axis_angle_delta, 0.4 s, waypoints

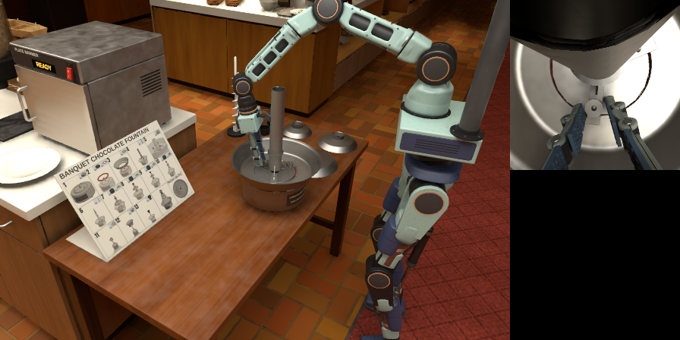R 546 88 141, -23 -2 -97, -9 100 0, 31. Base. Camera 151 1313 923, 27 -80 -54, -95 -33 1

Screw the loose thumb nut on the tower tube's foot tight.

position: 0.0 0.0 0.0; gripper: 1.6
